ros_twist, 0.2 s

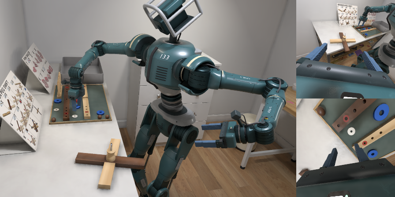R 410 -318 102, 0 0 -100, -71 -70 0, 55. L 209 426 302, 49 -79 -37, -85 -53 0, 110. Base. Camera 838 882 796, -55 -71 -44, -81 58 10

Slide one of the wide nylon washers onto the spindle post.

right_twist: {linear: {x: 0.001, y: -0.153, z: -0.042}, angular: {x: 0.00, y: 0.00, z: 0.15}}
right_gripper: {position: 0.055}
left_twist: {linear: {x: 0.000, y: 0.000, z: 0.000}, angular: {x: 0.00, y: 0.00, z: 0.00}}
left_gripper: {position: 0.110}
cmd_vel: {linear: {x: 0.000, y: 0.000}, angular: {z: 0.00}}
